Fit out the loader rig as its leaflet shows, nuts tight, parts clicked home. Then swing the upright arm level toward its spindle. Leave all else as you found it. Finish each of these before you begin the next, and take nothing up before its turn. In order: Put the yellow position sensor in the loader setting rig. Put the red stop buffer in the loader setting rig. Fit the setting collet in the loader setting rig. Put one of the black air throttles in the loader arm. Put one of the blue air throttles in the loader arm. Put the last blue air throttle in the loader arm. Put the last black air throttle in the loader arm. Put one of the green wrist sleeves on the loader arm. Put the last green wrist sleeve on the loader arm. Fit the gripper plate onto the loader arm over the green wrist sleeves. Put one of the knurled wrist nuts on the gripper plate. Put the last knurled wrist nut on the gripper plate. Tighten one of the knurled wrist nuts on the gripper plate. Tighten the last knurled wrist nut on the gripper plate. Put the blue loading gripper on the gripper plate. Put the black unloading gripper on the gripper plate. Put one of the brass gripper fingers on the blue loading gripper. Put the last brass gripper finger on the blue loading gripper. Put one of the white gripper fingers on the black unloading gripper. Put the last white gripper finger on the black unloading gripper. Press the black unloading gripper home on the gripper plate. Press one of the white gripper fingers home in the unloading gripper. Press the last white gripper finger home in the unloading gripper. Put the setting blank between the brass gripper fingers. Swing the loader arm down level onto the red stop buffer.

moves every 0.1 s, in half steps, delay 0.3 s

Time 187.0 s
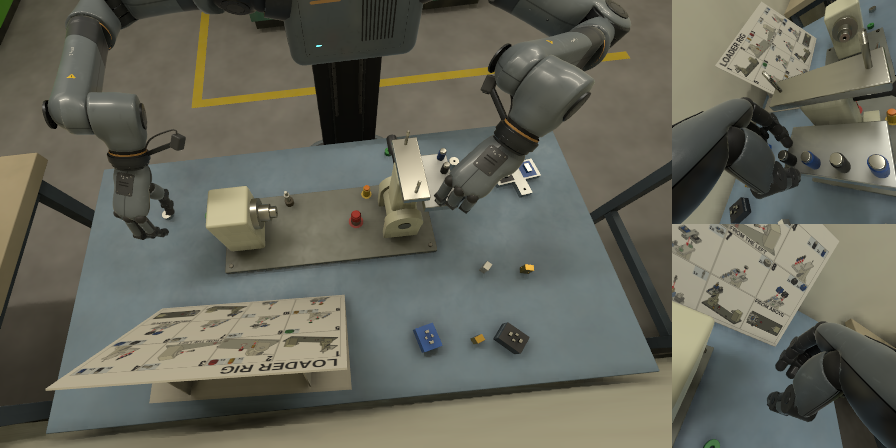C566 R401652320498600501475501403029t517524624i526569625m506570625r487540566e375605427 L548638321500600500575501567015t517476623i525432625m506456573r487460565e623618402

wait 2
L500494500
L501486498
L501478498
L503474499
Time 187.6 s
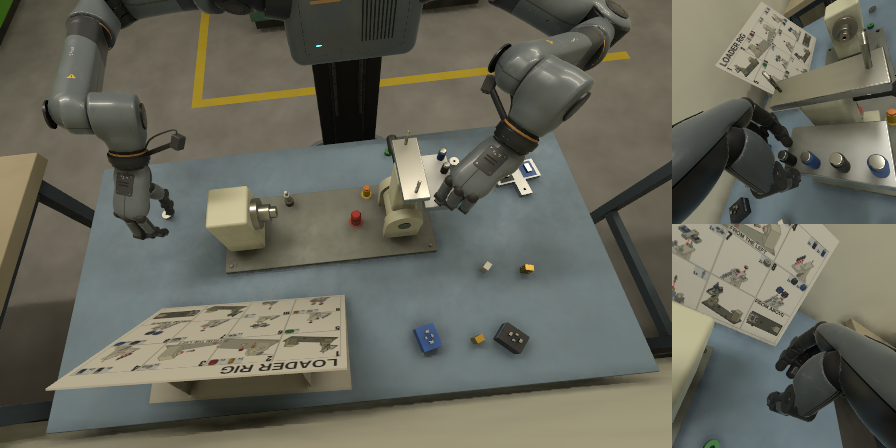C566 R401652320498600501475501403029t517524624i526569625m506570625r487540566e375605427 L548637321500600500575501567016t517476623i526431625m506456575r487460566e623618402

L508468498
L512464495
L519462495
L526464492
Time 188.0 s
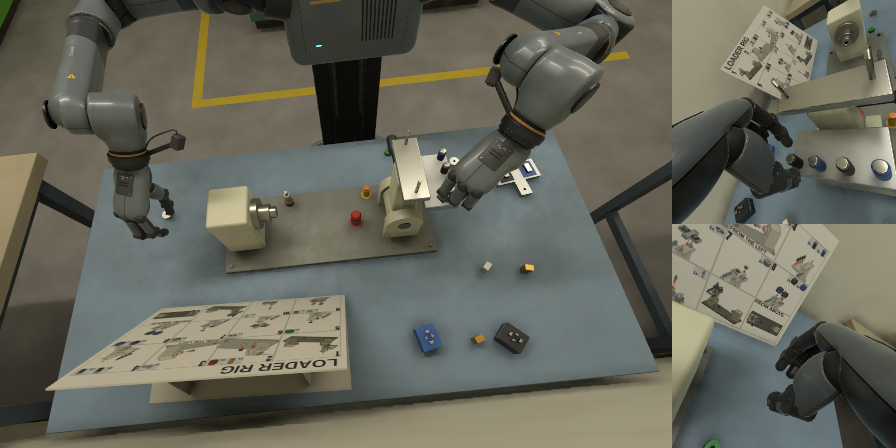C566 R401652320498600501475501403029t517524624i526569625m506570625r487540566e375605427 L549633321500600500575501567016t517476623i526431625m506456575r487460566e623617400

L525474493
L519482495
L511490497
hold
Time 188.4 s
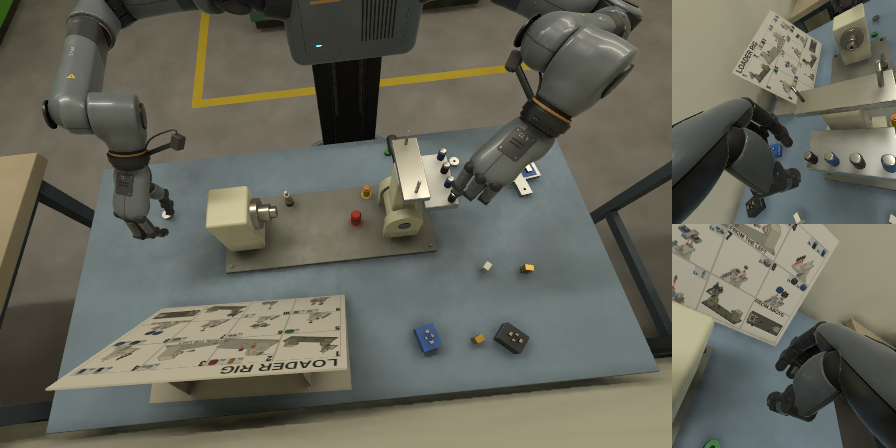C566 R401652320498600501475501403029t517524624i526569625m506570625r487540566e375605427 L553625319500600500575501567016t517476623i526431625m506456575r487460566e623614399

L500500500
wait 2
R500492500e500492500 L500492500e500492500
R500478500e500478500 L500478500e500478500
R500462500e500464500 L500464500e500464500
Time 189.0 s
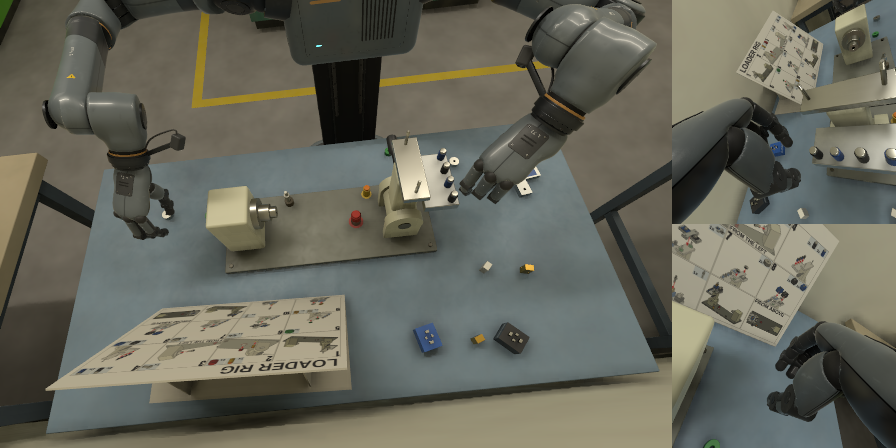C566 R401652320498600501475501403029t517524624i526569625m506570625r487540566e375605427 L555623319500600500575500567016t517476623i526431625m506456575r487460566e624613399

R500452500e500458500 L500452500e500456500
R500444500e500454500 L500444500e499450497
R500448500e500452500 L500448500e501452498
R500456500e500456500 L502458501e502458501
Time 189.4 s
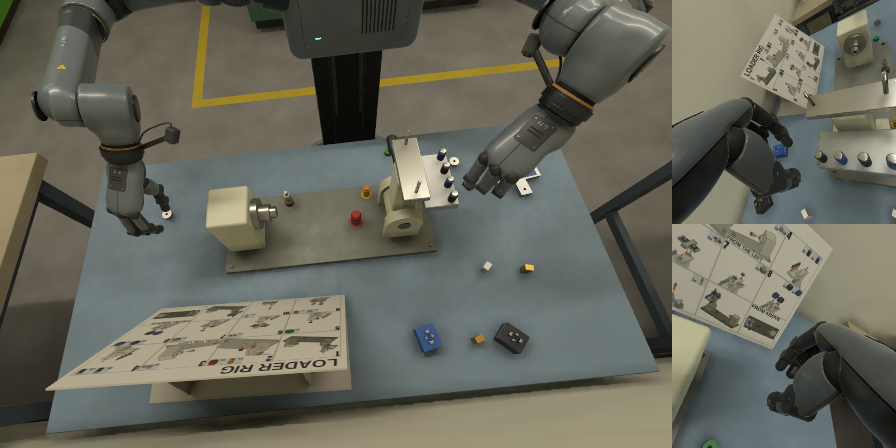C566 R401644320498600501475501403029t517524624i526569625m506570625r487540566e375598427 L555616319500600500575501567016t517476623i526431625m506456575r487460566e623606399

R500462500e500460500 L502462501e501462503
R500462500e500460500 L500462500e499460502
R500458500e500456500 L500458500e500458500
R500458500e500458500 L499458502e500458500
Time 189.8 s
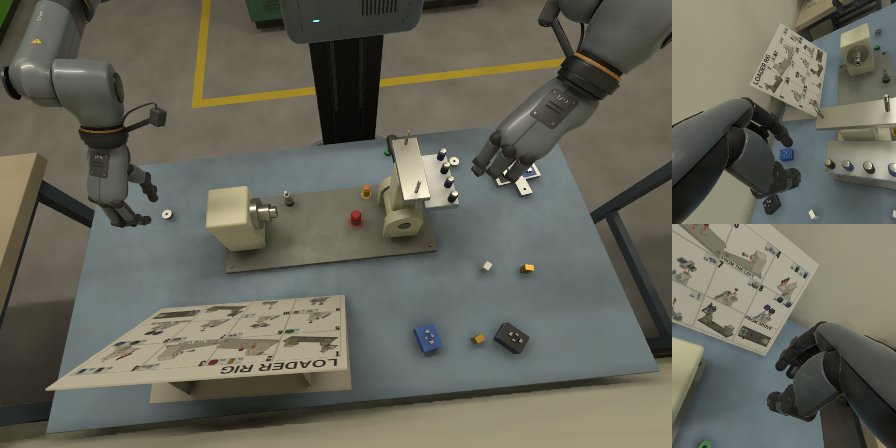C566 R401634320498600501475501403029t517524624i526569625m506570625r487540566e375588427 L555606319500600500575501567016t517476623i526431625m506456575r487460566e624596399

R500464500e500460500 L500464500e501460503
R502476501e502466501 L500478500e500470504
L500492500
R500500500
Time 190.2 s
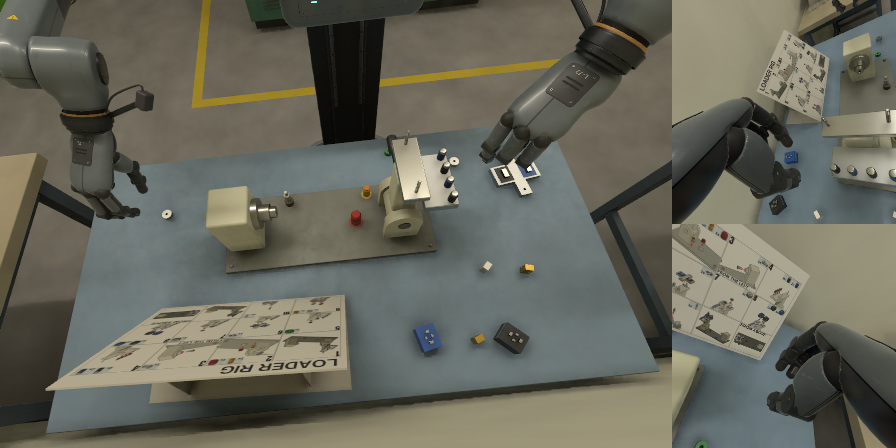C566 R401625320498600501475501403029t517524624i526569625m506570625r487540566e375579427 L555597319500600500575501567016t517476623i526431625m506456575r487460566e624587399

hold
hold
hold
B498500500
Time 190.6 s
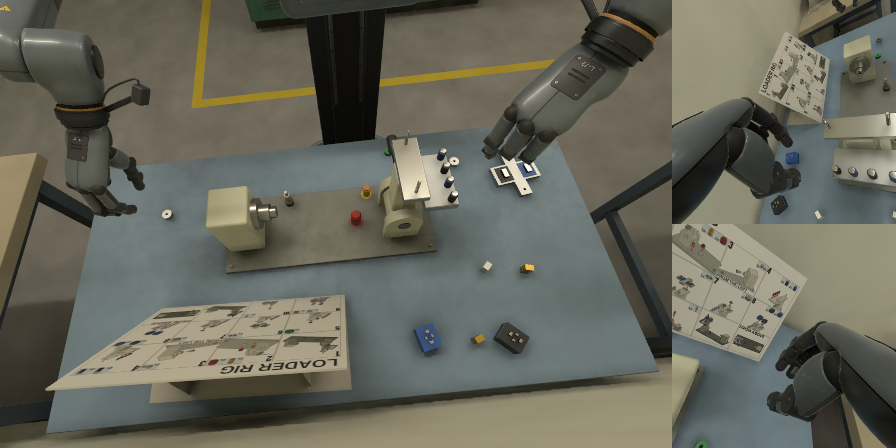C566 R401624320498600501475501403029t517524624i526569625m506570625r487540566e375577427 L555596319500600500575500567016t517476623i526431625m506456575r487460566e623585400

B488500500
B473500500
B459500500
B451500500
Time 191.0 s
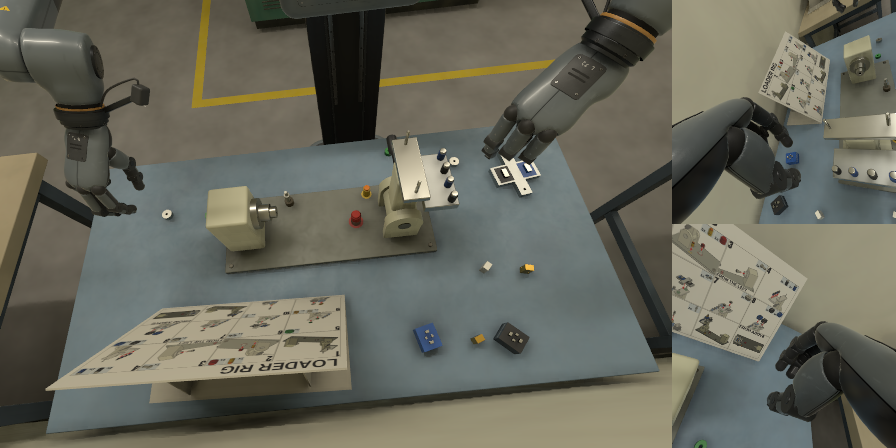C566 R401625321498600502475501403029t517524624i526569625m506570625r487540566e375577429 L555597320500600500575500567016t517476623i526431625m506456575r487460566e623585401

B450500500
B455500500
B468500500
B484500500
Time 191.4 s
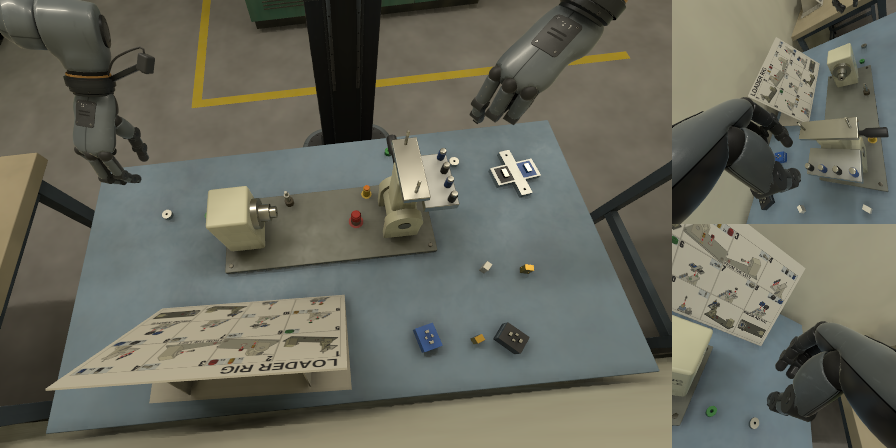C566 R399624339498600501475501403029t517524624i526569625m506570625r487540566e374577442 L553596338500600500575501567016t517476623i526431625m506456575r487460566e622585415

hold
hold
L500502496500500500500
hold
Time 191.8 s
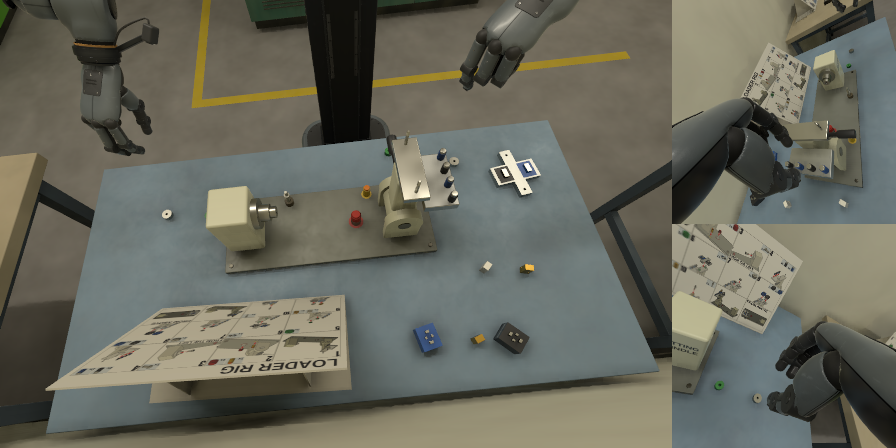C566 R398624351498600501475500403029t517524624i526569625m506570625r487540566e372577457 L552596350500600499575501567016t517476623i526431625m506456575r487460566e621585430

hold
hold
hold
hold
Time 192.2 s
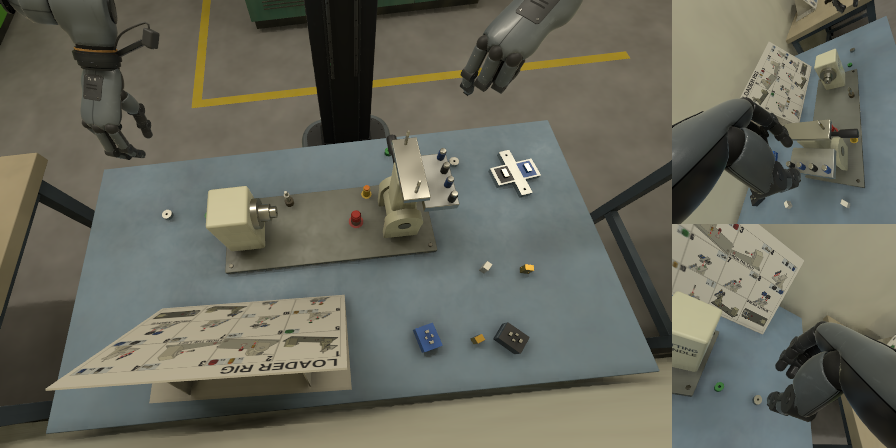C566 R398624350498600501475501403029t517524624i526569625m506570625r487540566e372577457 L552596349500600499575501567016t517476623i526431625m506456575r487460566e621585430

hold
hold
Rt499497501i500504501m500498499
Rt499487502i501515503m500486490
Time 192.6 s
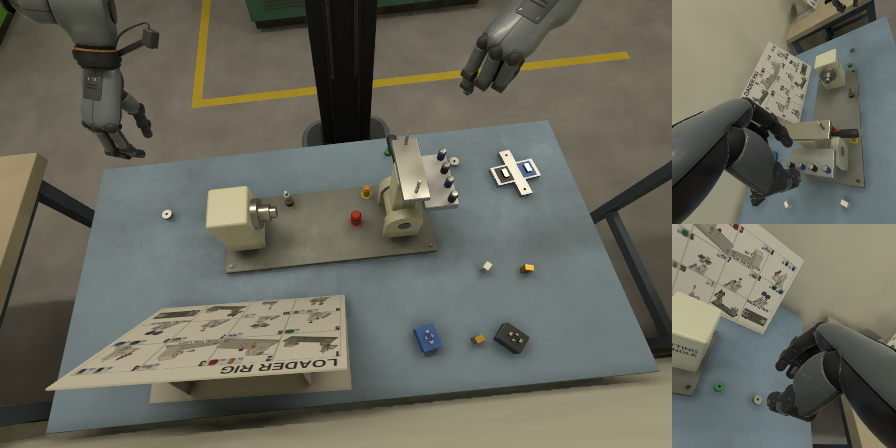C566 R398624350498600501475501403029t517524624i526569625m506570625r487540566e372577457 L552596349500600499575501567016t517476623i526431625m506456575r487460566e621585430

Rt499475501i502524502m500477473
Rt501469498i503527499m500478462
Rt501476496i502521496m500489466
Rm500496481
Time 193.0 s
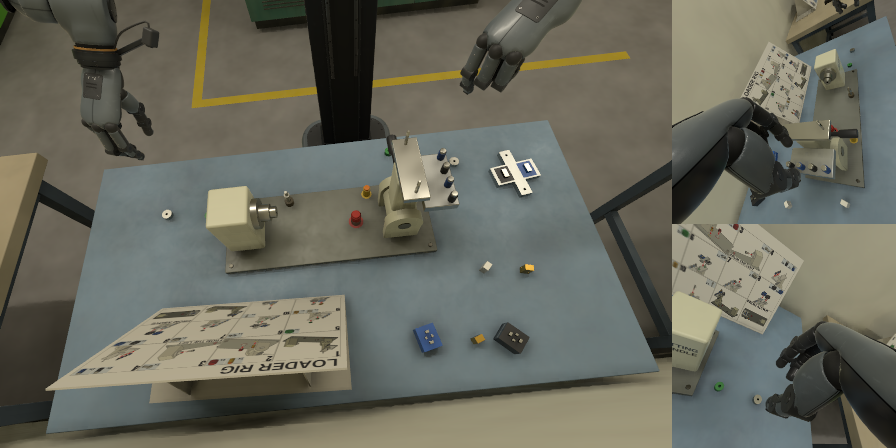C566 R398624350498600501475501403042t516511626i527585628m506555612r487540566e372577457 L552596349500600499575501567016t517476623i526431625m506456575r487460566e621585430

Rm500499492
Rm500500495
hold
Rm500501498
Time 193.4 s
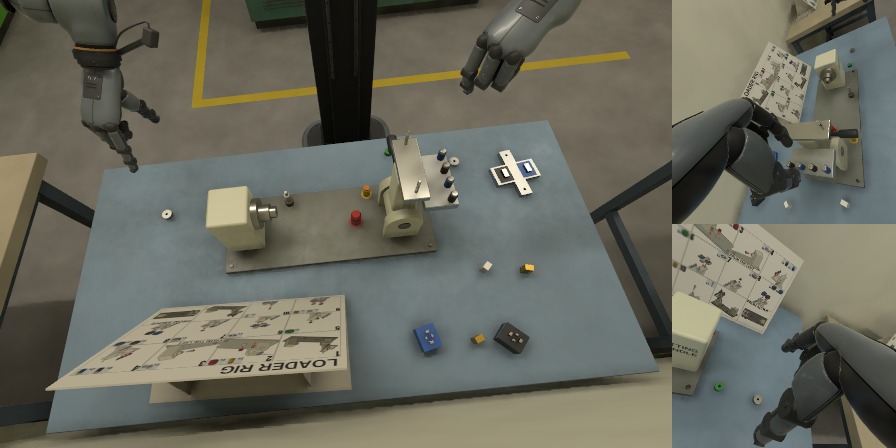C566 R398624350498600501475501403069t517488622i529605624m506543578r487540566e372577457 L552596349500600499575501567016t517476623i526431625m506456575r487460566e621585430

hold
R500500500t500510502i500497501 L501502503t500503500i500498500
R501506498t500515502i499491501 L503508506500504500500
R502512497500502500500t500517501i499488501 L506518513500512500500i500498500
R503520495498504499500t500512500i499488500 L512532528500520500500
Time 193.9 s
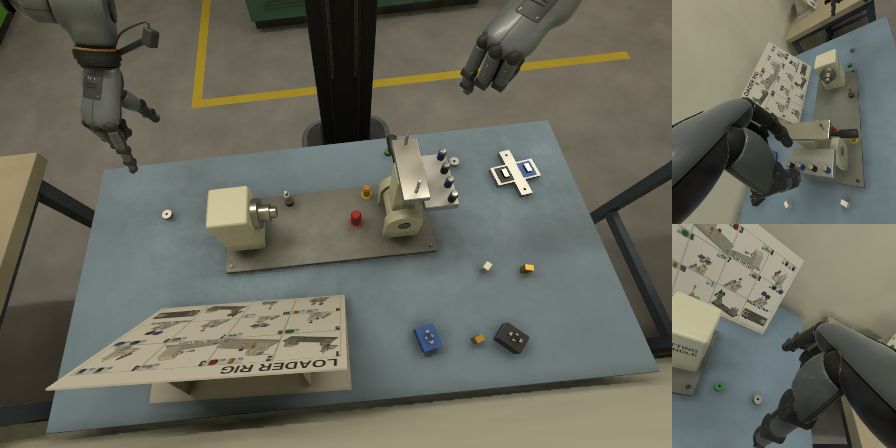C566 R398624350498600501475501403070t517488622i529605624m506544575r487540566e372577457 L552596349500600499575501567016t517476623i526431625m506456575r487460566e621585430

R507530492497506501500t500511500i499489500 L517544538501528498500
R508544491497506501500t500512500i499489500 L521554544501532498500
R510550487497508501500i499489500 L518558545501532498500
R509554484497508501500t500505500i499489500 L513566542501528498500
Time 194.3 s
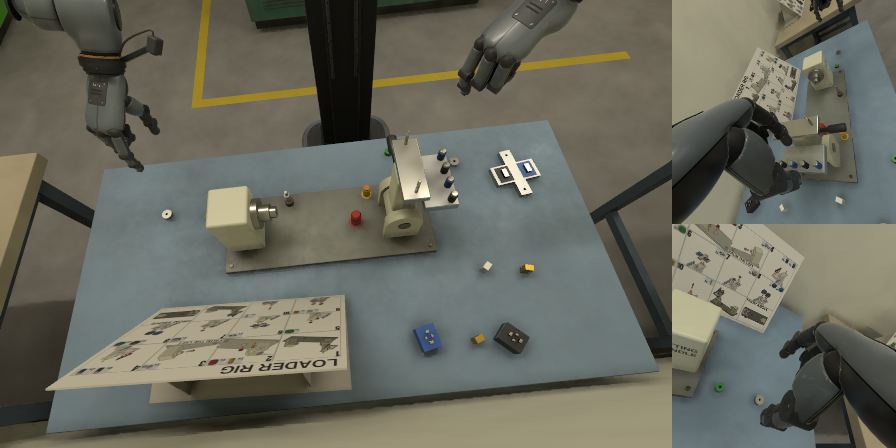C566 R399629349498600500472500404042t517508624i527589625m506544575r487540566e372578455 L555603354500600499583500555020t517479623i526429625m506456575r487460566e622588436

R509556484497508501500t500501500i499490500 L507572536501524498500
R510556487497508501500i500494500 L500582532503516499500
R510554487497508501500t500502500i500496500e507536483 L496590528502510501500
R509550489497506501500t500503500 L492594526500508500500
